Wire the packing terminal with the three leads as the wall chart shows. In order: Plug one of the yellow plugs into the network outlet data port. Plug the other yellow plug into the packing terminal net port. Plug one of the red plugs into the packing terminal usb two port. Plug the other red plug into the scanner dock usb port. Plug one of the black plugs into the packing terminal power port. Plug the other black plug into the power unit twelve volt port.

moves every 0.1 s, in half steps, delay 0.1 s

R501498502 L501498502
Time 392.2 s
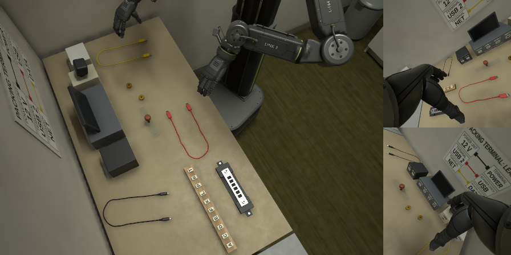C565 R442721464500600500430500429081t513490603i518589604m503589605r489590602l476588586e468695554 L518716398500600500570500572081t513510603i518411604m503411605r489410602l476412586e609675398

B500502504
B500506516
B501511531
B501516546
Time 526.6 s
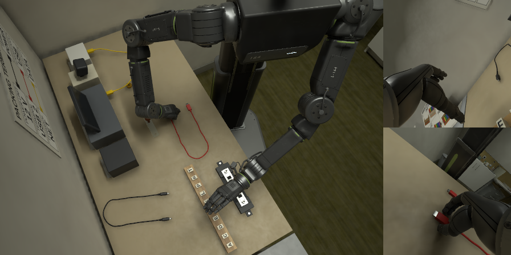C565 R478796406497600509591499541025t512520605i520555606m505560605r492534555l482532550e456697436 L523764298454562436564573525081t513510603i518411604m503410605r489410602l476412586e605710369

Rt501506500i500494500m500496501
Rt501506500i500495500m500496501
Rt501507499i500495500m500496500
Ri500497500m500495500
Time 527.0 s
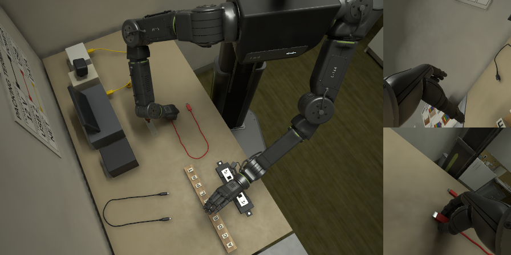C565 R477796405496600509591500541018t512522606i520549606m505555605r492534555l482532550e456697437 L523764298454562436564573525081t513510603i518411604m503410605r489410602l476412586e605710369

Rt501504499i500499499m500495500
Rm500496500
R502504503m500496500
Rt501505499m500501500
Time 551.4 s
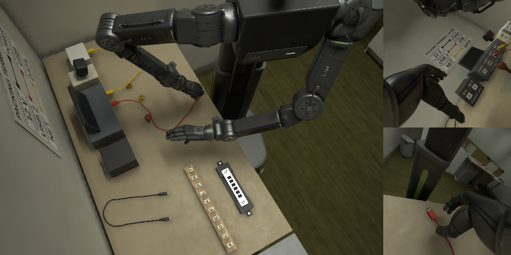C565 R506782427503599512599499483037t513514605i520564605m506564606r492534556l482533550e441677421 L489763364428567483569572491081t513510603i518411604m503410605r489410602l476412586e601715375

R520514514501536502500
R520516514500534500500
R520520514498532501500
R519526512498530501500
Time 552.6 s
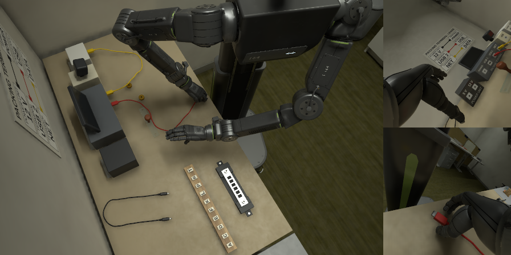C565 R511796430506599511589499454037t513514605i520564605m506564605r492534556l482533550e450689434 L489763364428567483569572491081t513510603i518411604m503410605r489410602l476412586e601715375

hold
Rm499501500
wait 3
R500500504
Rt499500500
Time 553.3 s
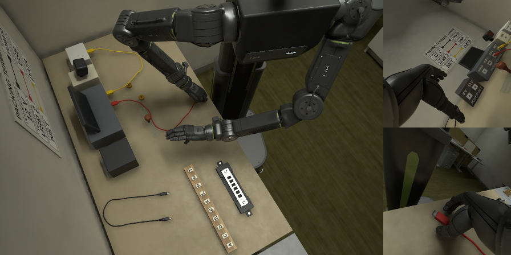C565 R511796430507599510589499454037t513514605i520564605m505564605r492534556l482533550e450689433 L489763364428567483569572491081t513510603i518411604m503410605r489410602l476412586e601715375

R503500505
hold
hold
hold
Rt500504500i500497500m501498501
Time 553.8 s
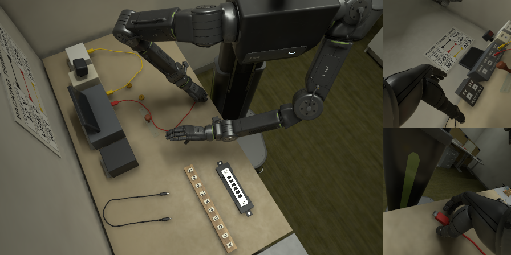C565 R511796430506599510589499454037t512515605i520564605m505564605r492534556l482533550e450689434 L489763364428567483569572491081t513510603i518411604m503410605r489410602l476412586e601715375

Rt500506500i500495500m501496501
Ri500495500m500496500
Rt500505500i500495500m500495500
Rt500505500i500495500m500495500
Rt500505500i500495500m500495500
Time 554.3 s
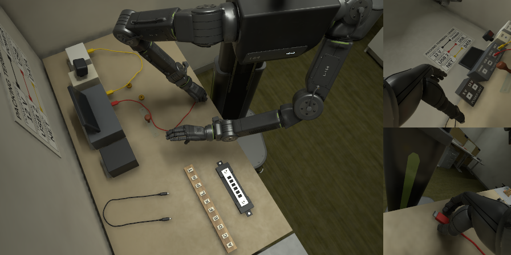C565 R511796430506599510589499454024t512522605i520557605m505559605r492534556l482533550e450689434 L489763364428567483569572491081t513510603i518411604m503410605r489410602l476412586e601715375

Rt500505500i500495500m500495500
Rt500505500i500495500m500495500
Rt500505500i500495500
Rt500501500i500499500m500496501
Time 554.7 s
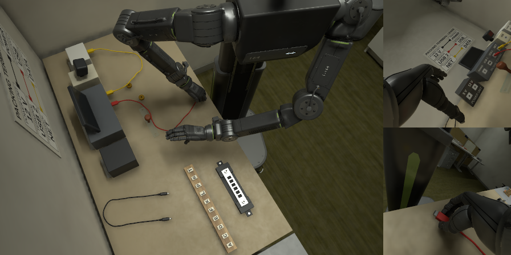C565 R511796430506599511589499454015t512526605i520553606m505554605r492534556l482533550e450689434 L489763364428567483569572491081t513510603i518411604m503410605r489410602l476412586e601715375

Rm500495500
Rt501511497i499494498m500497499r500500499
Rt502520493i498490497m499495497r500500497l500500498
Rt503526489i498487495m499492495
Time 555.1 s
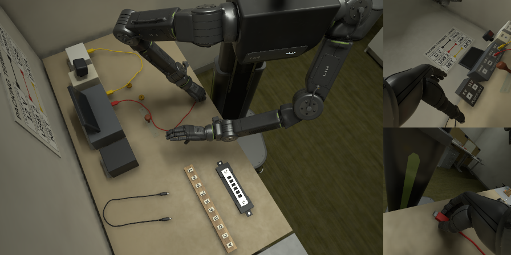C565 R511796430506599511589499454013t512526605i520552606m506552605r492534555l482533550e450689434 L489763364428567483569572491081t513510603i518411604m503410605r489410602l476412586e601715375

Rt503524490
Rm500490496r500500498l501500498
Rr500500498
R501500502r500500498l500500498
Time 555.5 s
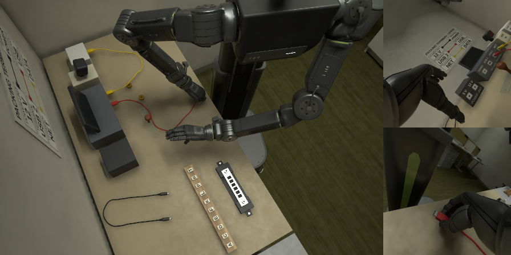C565 R511796430506599511589499454011t512528605i521551605m505553604r492534552l483533547e450689434 L489763364428567483569572491081t513510603i518411604m503410605r489410602l476412586e601715375

hold
R501496502r500500498l500500498
R501490502
R503482501
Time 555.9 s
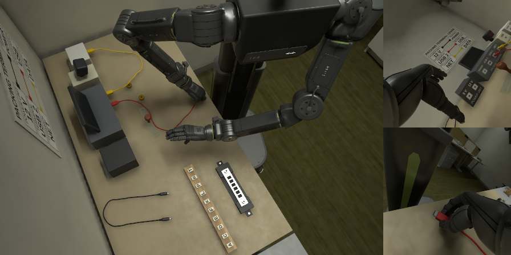C565 R511796430506599511589499454011t512528604i521551605m506553605r492534550l482533545e450688434 L489763364428567483569572491081t513510603i518411604m503410605r489410602l476412586e601715375

R502472499r500501498l500501499
R500464500500498500500
R496458498500496500500
R490454499500490500500
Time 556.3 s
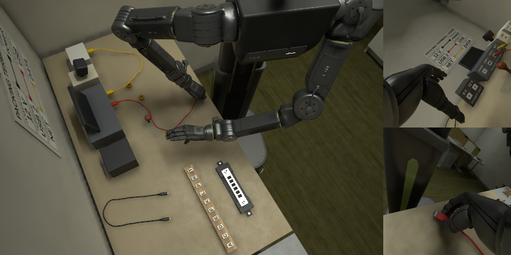C565 R511792430506599511589499455011t512528604i521551605m506553605r492534548l482534544e449684436 L489763364428567483569572491081t513510603i518411604m503410605r489410602l476412586e601715375

R486452497498486501500e473458474
R483454499500482500500e467462452
R478456499500480500500e463464436
R473460502500474500500e464468421
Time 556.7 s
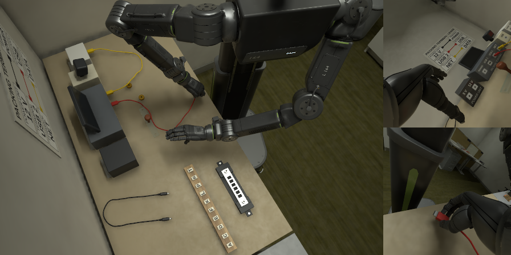C565 R508785430505599511592499461011t512528604i521551605m506553605r492535548l482534544e444678431 L489763364428567483569572491081t513510603i518411604m503410605r489410602l476412586e601715375

R469464502500468500500e467470410
R467468504500466500500e471472405
R466470502500466500500e476474407
R469474502501470502500t505522491r500501499l500501499e483476417
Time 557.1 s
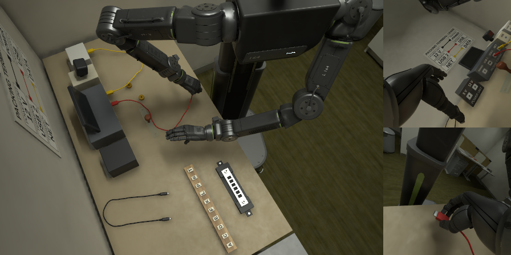C565 R503779430504599512597499477011t512528604i521551605m506553605r492535548l482534544e440673417 L489763364428567483569572491081t513510603i518411604m503410605r489410602l476412586e601714375

R476478503501474502500
R483484503500482500500
hold
hold
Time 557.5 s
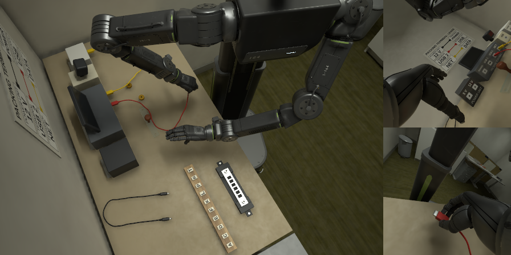C565 R499776430502599512600499490011t513528605i521552605m506552605r492535547l482535543e438671409 L489763364428567483569572491081t513510603i518411604m503410605r489410602l476412586e601714375

R501496502
hold
hold
hold
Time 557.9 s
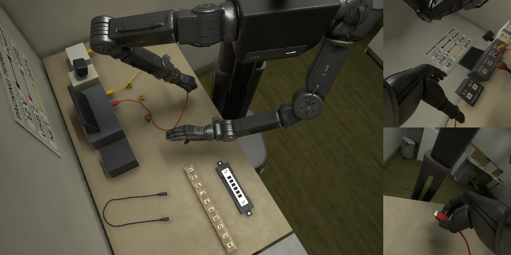C565 R499776430502599512600499491011t513528605i521552605m506552605r492535547l482535543e438671409 L489763364428567483569572491081t513510603i518411604m503410605r489410602l476412586e601714375

hold
B499500500
B492497500
B479493500
B464489500
